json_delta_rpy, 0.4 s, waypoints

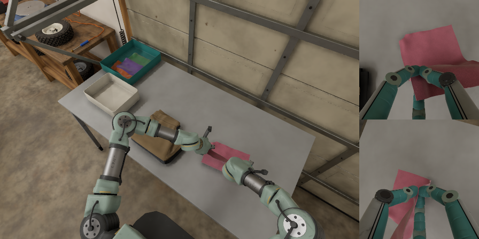R 599 -111 1017, 50 -24 -83, -86 0 -51, 0, tips 0 -9 145, 6 3 144, -5 4 144. L 610 111 988, 50 -21 -84, 34 -84 41, 0, tips 0 7 148, 5 -1 148, -9 -6 149. Base. Camera 139 -50 1959, 45 33 -83, 59 -81 0

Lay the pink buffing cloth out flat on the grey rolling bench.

{"right": {"position": {"x": -33.0, "y": -0.2, "z": -31.7}, "rotation": {"roll": -0.1, "pitch": 2.3, "yaw": 0.0}, "thumb": {"thumb_x": 0.0, "thumb_y": 5.1, "thumb_z": -2.6}, "index": {"index_x": -6.9, "index_y": -3.8, "index_z": -4.1}, "middle": {"middle_x": 5.8, "middle_y": -4.6, "middle_z": -3.9}}, "left": {"position": {"x": -31.1, "y": -0.2, "z": -32.6}, "rotation": {"roll": -0.4, "pitch": 2.6, "yaw": 0.0}, "grip": 0.02, "thumb": {"thumb_x": 0.0, "thumb_y": -13.6, "thumb_z": -7.4}, "index": {"index_x": -14.9, "index_y": 7.3, "index_z": -9.0}, "middle": {"middle_x": 17.5, "middle_y": 10.9, "middle_z": -10.8}}, "base": {"forward": -0.1, "left": -0.2, "turn_left": 0.0}}
